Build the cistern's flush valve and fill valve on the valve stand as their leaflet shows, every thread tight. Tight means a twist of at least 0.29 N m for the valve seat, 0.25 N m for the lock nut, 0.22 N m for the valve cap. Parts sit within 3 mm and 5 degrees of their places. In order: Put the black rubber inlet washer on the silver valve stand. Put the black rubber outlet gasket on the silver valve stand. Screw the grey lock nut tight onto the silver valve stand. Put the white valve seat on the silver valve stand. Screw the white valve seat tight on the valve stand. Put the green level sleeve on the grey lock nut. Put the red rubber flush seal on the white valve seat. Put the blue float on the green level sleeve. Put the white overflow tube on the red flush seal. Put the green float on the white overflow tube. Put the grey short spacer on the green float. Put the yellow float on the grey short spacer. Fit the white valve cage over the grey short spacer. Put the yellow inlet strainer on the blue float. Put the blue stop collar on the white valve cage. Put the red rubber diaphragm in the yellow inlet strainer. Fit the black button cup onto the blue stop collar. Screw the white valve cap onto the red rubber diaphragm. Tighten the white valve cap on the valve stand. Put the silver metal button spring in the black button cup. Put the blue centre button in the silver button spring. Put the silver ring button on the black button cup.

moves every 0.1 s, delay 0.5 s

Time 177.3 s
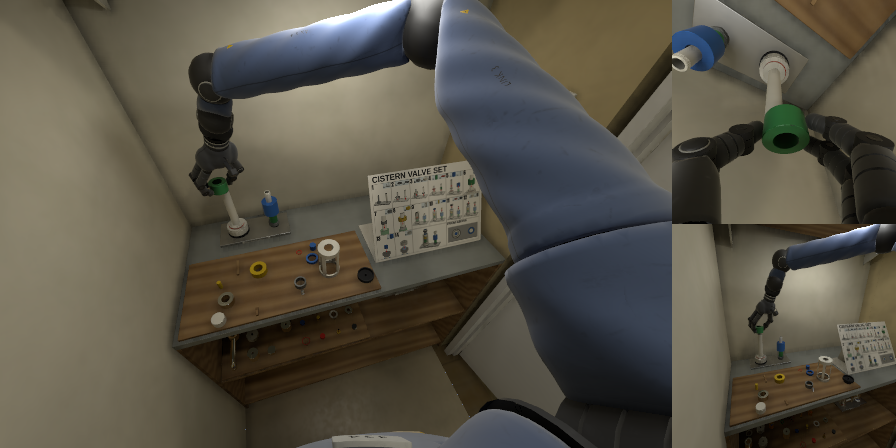C544 R410620416466590526427492432045t500466676i515534678m485533678e544515375

hold
hold
R500498498
hold
hold
hold
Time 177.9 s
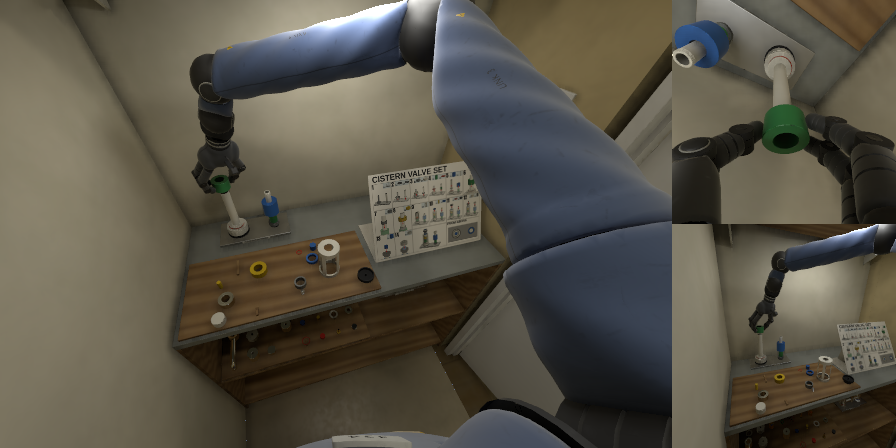C544 R411621419466590528425492435045t500466676i515534678m485533678e543516376

R499499499500500499500
R499501500499500498500
R499502500
R499504499
R500505499
R500505499
R499505498
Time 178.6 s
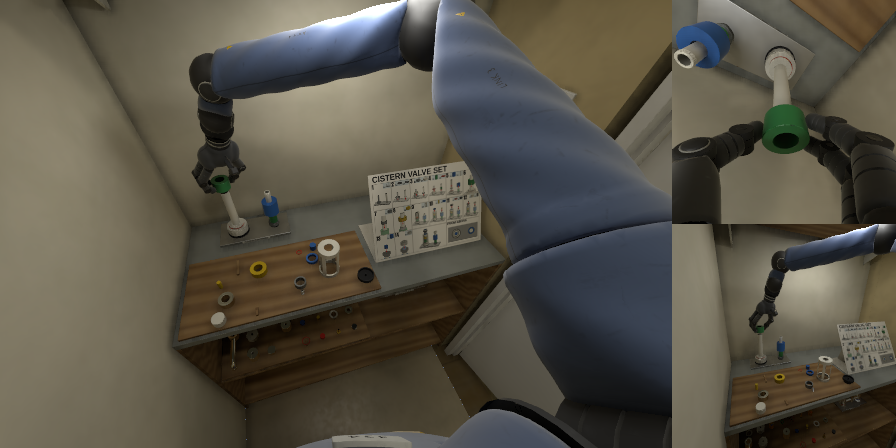C544 R411621418467590528425493435045t500466676i515534678m485533678e543516376

R499504498
R499504498
R499504499
R499504498
hold
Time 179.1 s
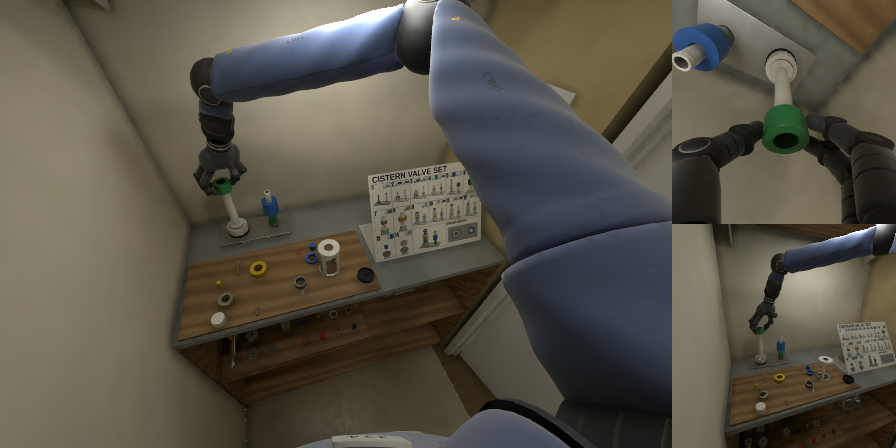C544 R411623419468591527425493435045t500466676i515534678m485533678e542518376

hold
hold
hold
R500510499501500501500
R500522499502500502500e502515504
